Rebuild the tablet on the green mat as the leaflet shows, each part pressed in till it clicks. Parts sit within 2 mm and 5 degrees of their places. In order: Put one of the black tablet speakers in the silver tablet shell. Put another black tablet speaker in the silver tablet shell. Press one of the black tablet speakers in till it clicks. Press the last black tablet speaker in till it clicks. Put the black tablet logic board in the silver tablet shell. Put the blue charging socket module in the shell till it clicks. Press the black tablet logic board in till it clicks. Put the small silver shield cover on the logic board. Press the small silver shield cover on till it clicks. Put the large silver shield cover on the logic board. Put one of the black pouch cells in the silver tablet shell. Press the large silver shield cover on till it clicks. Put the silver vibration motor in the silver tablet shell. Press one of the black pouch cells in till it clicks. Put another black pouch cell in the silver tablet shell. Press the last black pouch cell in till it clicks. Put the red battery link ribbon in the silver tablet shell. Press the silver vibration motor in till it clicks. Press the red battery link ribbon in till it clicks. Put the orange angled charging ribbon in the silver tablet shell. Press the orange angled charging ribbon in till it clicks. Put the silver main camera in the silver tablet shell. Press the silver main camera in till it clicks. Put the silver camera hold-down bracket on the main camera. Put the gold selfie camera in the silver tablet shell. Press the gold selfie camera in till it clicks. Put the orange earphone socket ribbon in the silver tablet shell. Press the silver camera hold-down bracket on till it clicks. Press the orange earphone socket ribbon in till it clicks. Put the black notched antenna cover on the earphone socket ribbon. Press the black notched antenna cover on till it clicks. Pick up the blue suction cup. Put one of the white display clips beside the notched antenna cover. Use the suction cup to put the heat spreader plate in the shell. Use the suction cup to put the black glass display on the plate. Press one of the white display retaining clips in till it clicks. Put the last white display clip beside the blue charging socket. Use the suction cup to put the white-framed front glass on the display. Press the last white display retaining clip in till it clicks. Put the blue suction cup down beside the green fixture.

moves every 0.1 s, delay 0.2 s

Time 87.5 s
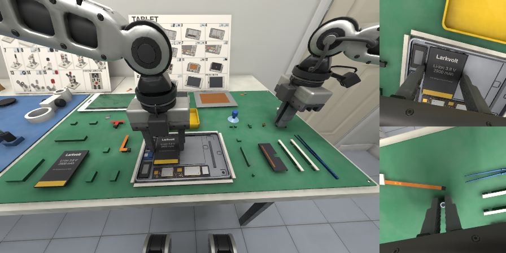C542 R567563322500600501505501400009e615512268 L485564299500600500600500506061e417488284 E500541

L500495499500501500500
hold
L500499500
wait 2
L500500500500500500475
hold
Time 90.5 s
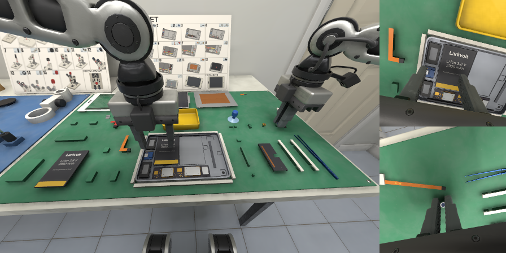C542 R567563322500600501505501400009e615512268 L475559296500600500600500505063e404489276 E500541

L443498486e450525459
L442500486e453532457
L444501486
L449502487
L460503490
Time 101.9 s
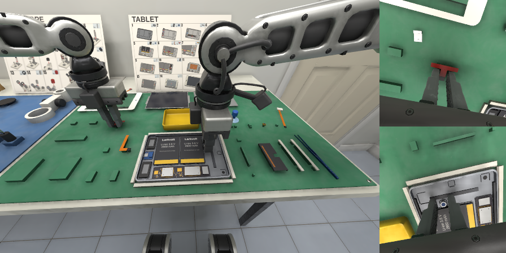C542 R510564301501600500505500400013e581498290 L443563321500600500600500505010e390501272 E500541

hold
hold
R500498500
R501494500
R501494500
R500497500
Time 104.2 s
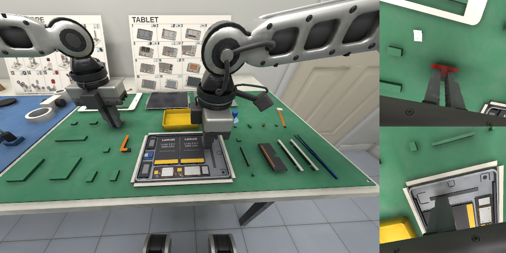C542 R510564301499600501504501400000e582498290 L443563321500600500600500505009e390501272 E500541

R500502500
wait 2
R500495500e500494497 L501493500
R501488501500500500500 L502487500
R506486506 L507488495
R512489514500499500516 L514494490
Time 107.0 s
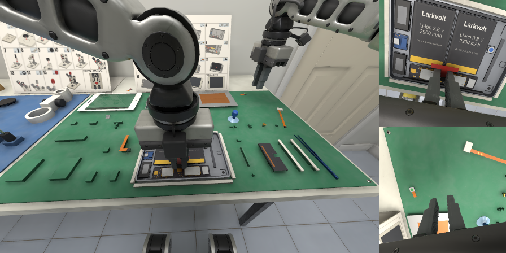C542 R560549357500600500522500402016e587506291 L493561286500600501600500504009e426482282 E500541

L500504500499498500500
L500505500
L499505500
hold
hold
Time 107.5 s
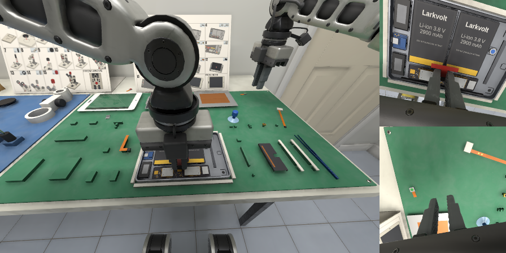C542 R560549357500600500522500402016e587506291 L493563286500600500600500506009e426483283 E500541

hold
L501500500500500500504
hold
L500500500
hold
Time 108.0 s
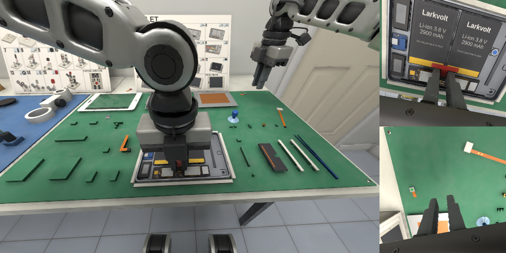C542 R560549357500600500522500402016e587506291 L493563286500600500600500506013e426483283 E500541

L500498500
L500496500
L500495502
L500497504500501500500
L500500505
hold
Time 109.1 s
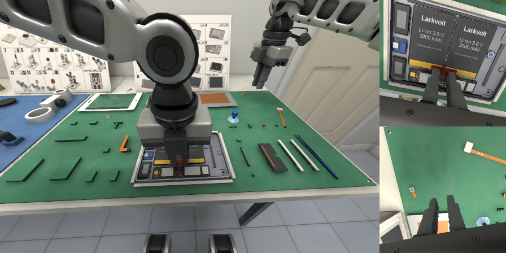C542 R560549357500600500522500402016e587506291 L493562287500600500600500505008e425483283 E500541

hold
L500501499
L500505499501501499500
L500509499
L500511500
L500512500
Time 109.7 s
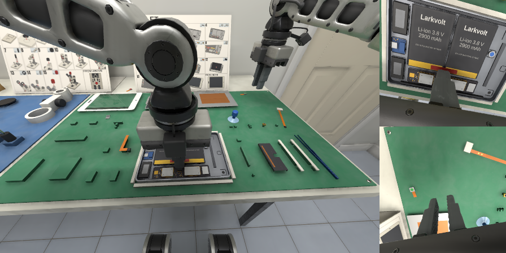C542 R560549357500600500522500402016e587506292 L493563287501600501600499504000e425484283 E500541

L500512500
L500509500
L500504500
R500500501 L500502500
hold
hold
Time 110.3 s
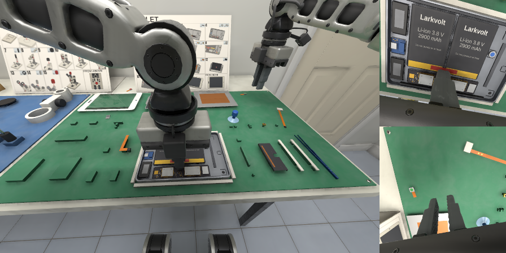C542 R560549357500600500522500402016e587506292 L493563287500600501600499504000e425484283 E500541

L500502500
hold
L500498500
L500491500e499495495
L498487501501504500500
L494489502501509500500
L487494503500517500513
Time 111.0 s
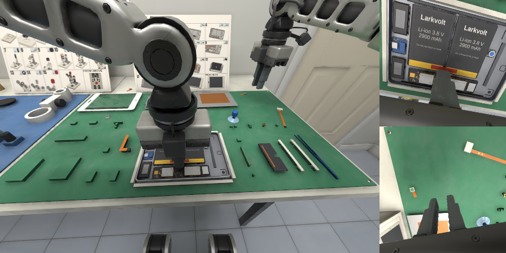C542 R560549357500600500522500402016e587506291 L493562287501600500600499504000e425483283 E500541

L481497505500525500500
L476499507500532500500
L474499508500536501500e471517499
L472499509500538501500e472516496
L472499509500539501500e472517495
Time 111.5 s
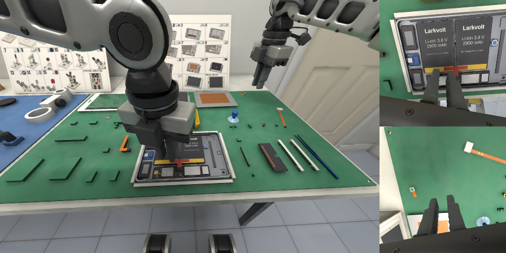C542 R560549357500600500522500402016e587506291 L484558290501600501593499462013e412490282 E500541

L472500509500539501500e473519494
L472500509500538501500e474519492
L473501508500538500500e475519491
L474501508500537500500e477517490
L477502507501531501500
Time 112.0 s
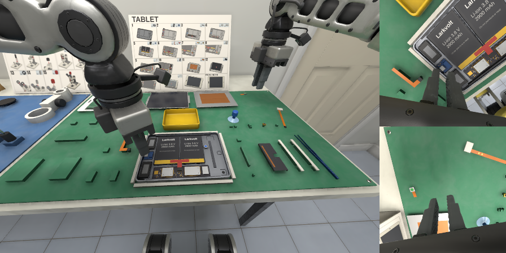C542 R560549357500600500522500402016e587506291 L469558294501600500546500411013e397499278 E500541

L483502505501523501500
L490502502500514501500
hold
L500500501500501500500
hold
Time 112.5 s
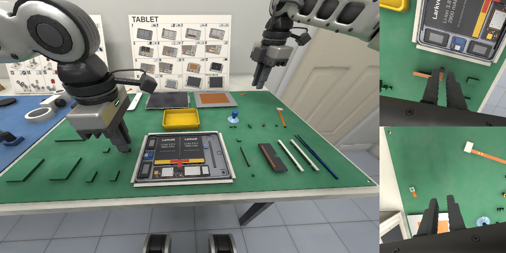C542 R560549357500600500522500402016e587506291 L460559297500600500504500400013e391505275 E500541

hold
L501505500
L501510501
L501510501
L501507500
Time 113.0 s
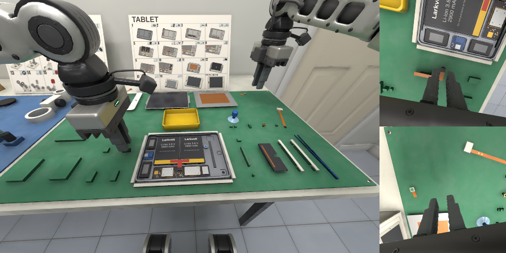C542 R560549357500600500522500402016e587506292 L460560297500600501504501400013e391505276 E500541

L500504500
hold
hold
hold
L500499500500500500495
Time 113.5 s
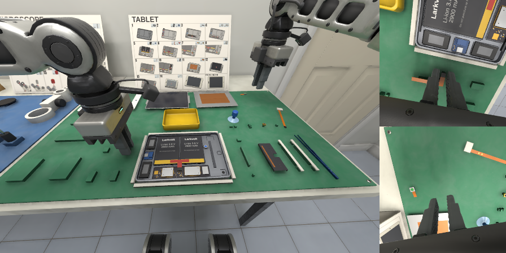C542 R560549357500600500522500402016e587506292 L461563298500600500504500400013e391506276 E500541

hold
L500500500
hold
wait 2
L500493500
L502486499
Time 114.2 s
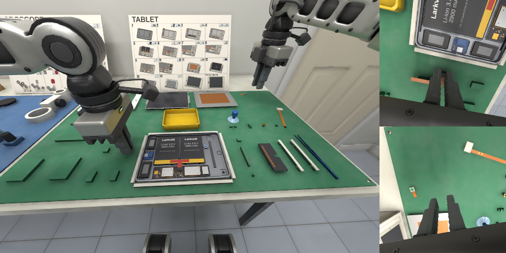C542 R560549357500600500522500402016e587506292 L461563297500600500504500400008e391506276 E500541

L510487493
L520493486
L533498476e525482514
L541501470e534478517
L537504473
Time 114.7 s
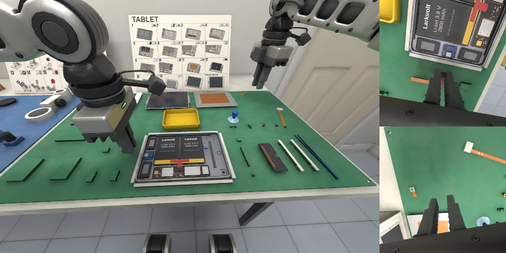C542 R560549357500600500522500402016e587506292 L466558293500600500504500400008e394503278 E500541

L526507481
L513505490
hold
hold
hold
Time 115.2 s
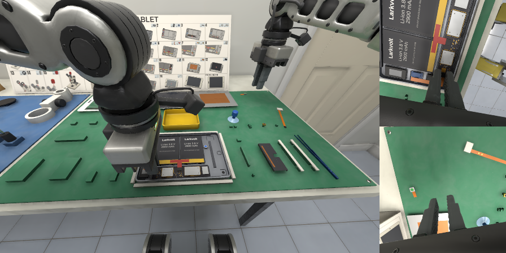C542 R560549357500600500522500402016e587506292 L480560283500600501504501400008e409496285 E500541

L500504500499499500500
L500508500499498500500
L500508500
L500505500
hold
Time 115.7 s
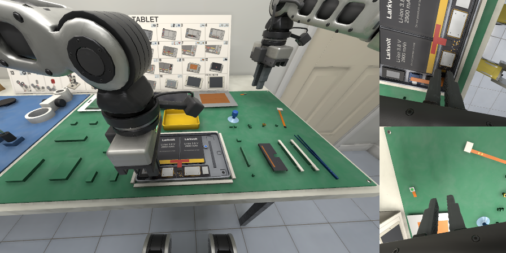C542 R560549357500600500522500402016e587506292 L480563283500600500506500400008e409497285 E500541

hold
hold
L500500500500500500505
hold
hold
hold
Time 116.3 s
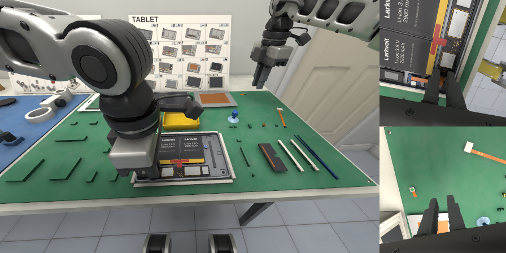C542 R560549357500600500522500402016e587506292 L480563283500600500506500400013e409497286 E500541

L500499500
L500497500
L498496506
L495497516500501500500
L494500518
L497501510
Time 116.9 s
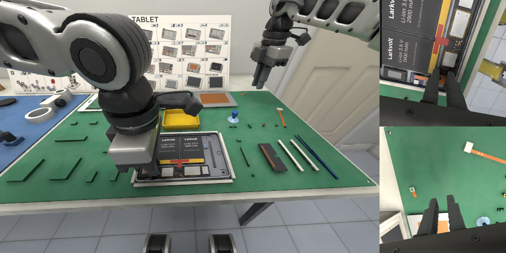C542 R560549357500600500522500402016e587506292 L480562285500600500506500400013e408497285 E500541

hold
hold
L500500500500500500523
hold
hold
hold
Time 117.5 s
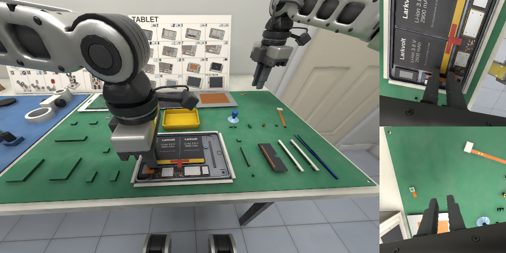C542 R560549357500600500522500402016e587506291 L479562289500600499505499400015e407499285 E500541

hold
L500503500501500500500
L501507500
L501510499
L500511499500501500500
L500512499
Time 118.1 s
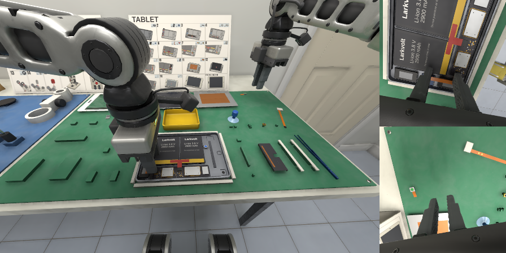C542 R560549357500600500522500402016e587506292 L479563289500600500505500400036e407499286 E500541

hold
L500507500e501499500
L500503500
L500502500
hold
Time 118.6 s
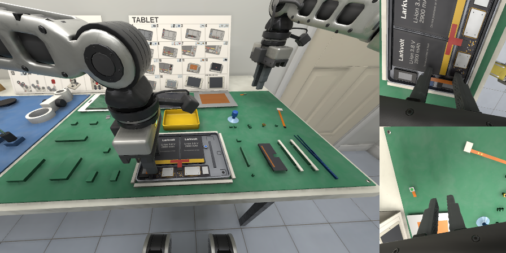C542 R560549357500600500522500402016e587507292 L479564289500600500505500400036e407499286 E500541

hold
R499505509 L500495500
R498510517 L499488501500501500500
R497513521 L494487506500505500500
R498511519 L486490513500511500481
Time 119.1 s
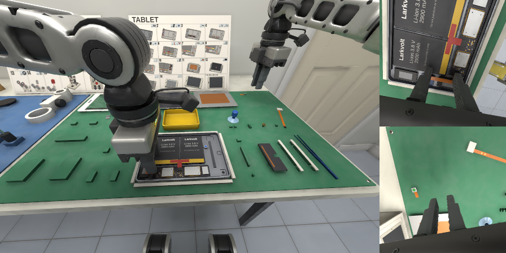C542 R559551361500600500522500402016e583508294 L478561289500600500504500400036e407498285 E500541

R499507512 L476492522500520500500
L468492529500527500500
R500500501 L463491533501531500500
L461490536501533500500e478514486
L459490537500534501500e482510487
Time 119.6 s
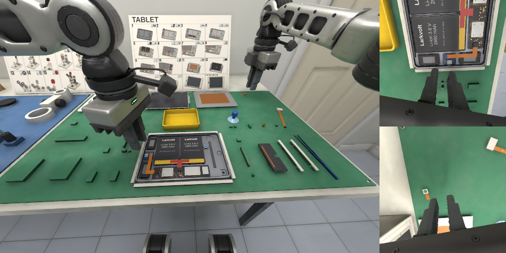C542 R559554366500600500522500402016e577510297 L465556301501600500466501406017e396505280 E500541

L459490537500535501500
L459491537501535501500
L459492537501535501500
L460492536501534501500
L463493534500532500500
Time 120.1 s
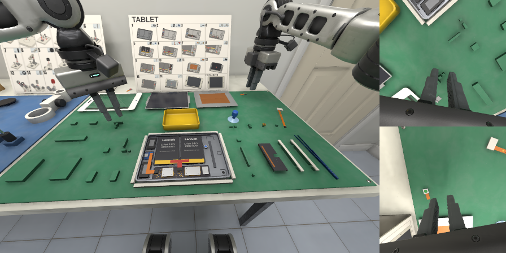C542 R559554366500600500522500402016e577510297 L443551320500600500417500444017e389511275 E500541

L471495527500525500500
L481497519501517501500e502498501
L491498510501509501500
hold
hold
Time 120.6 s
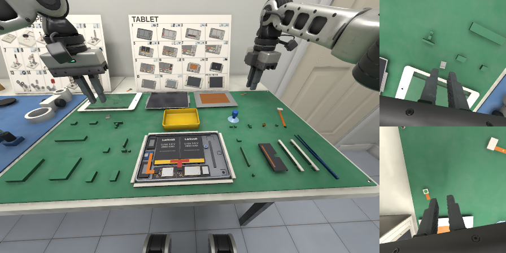C542 R559554366500600500522500402016e577510297 L430548333500600500402500480017e389512276 E500541

L500500500
B501500500
B508500500
B519500500
B526500501
B521500501
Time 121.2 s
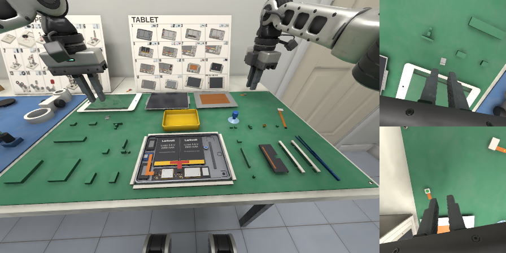C542 R559553366500600500522500402016e577510297 L430548333500600500402500480017e389512276 E500541

hold
hold
hold
hold
hold
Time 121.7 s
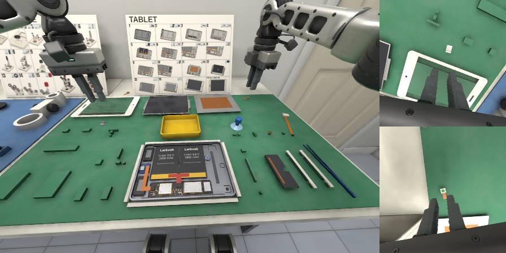C542 R559554366500600500522500402016e577510297 L430548333500600500402500480017e389512276 E500541

hold
R500509500500501500500
R500519499
R501523499
R501520500
R500515500
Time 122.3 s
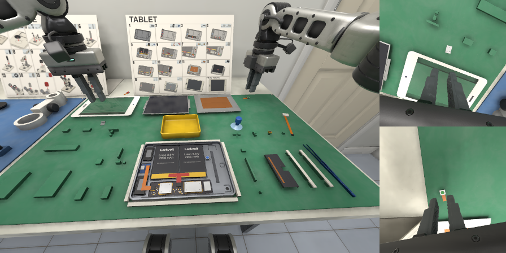C542 R559558366500600500521500402016e578512297 L430548333500600500402500480017e389512276 E500541

R499509500
R500503500
R500501500
hold
hold
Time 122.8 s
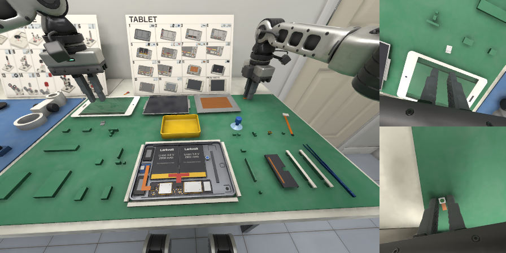C542 R559564366500600500521500402016e580515297 L430548333500600500402500480017e389512276 E500541

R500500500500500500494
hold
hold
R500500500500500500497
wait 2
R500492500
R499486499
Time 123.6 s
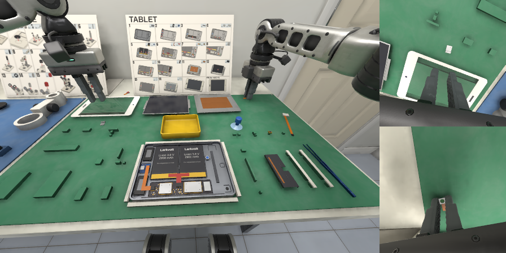C542 R559564366500600500521500402010e580515297 L430548333500600500402500480017e389512276 E500541

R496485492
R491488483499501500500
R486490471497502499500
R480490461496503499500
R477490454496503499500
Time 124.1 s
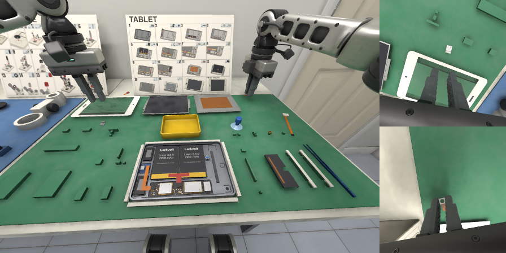C542 R556558361500600499520499402010e584510294 L430548333500600500402500480017e389512276 E500541

R475489450495503500507
R474490448495503500500e513488487
R473493447495503500500e510488489
R473496447495503500500e507490491
R473498447494503500500
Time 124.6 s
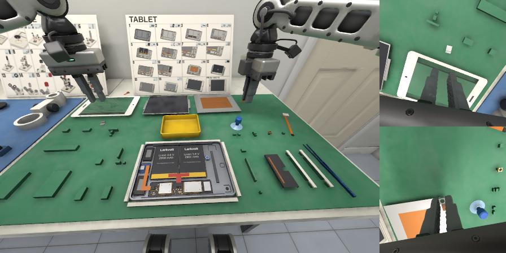C542 R544553336502600492515492401010e593504287 L430548333500600500402500480017e389512276 E500541

R473501447494503500500
R473502448495503500500
R473505448495503500500
R473508448495504500500e493493501
R474510450495504500500e490492502
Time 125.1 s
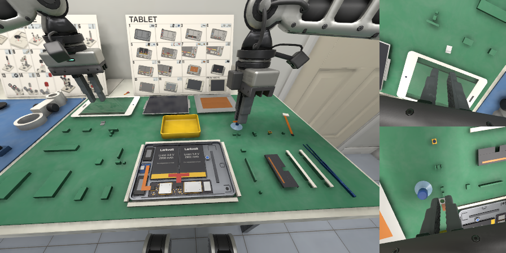C542 R531553311502599485510485402010e594502285 L430548333500600500402500480017e389512276 E500541

R476510454495503500500
R481509464496502500500
R487507475
R493504487498501501500
hold
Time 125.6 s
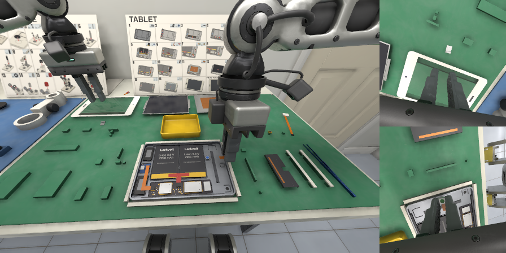C542 R518558285502597477504477403010e588499287 L430548333500600500402500480017e389512276 E500541

hold
hold
B496500500
B486500500
B476500500
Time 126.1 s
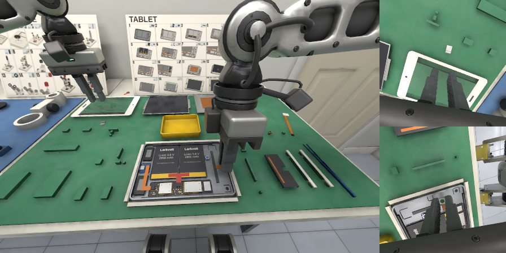C542 R517559283501597475504475403010e588499287 L430548333500600500402500480017e389512276 E500541

B475500500
B485500500
hold
hold
hold
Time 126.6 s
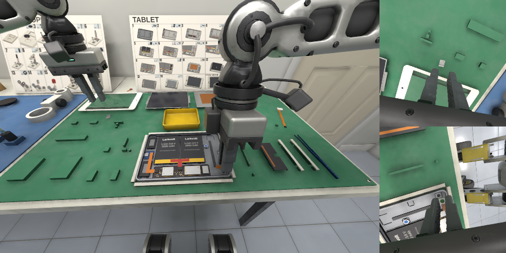C542 R517559283501597476504476403010e588499288 L430548333500600500402500480017e389512276 E500541

hold
hold
R500507500
R500513501
R500512501
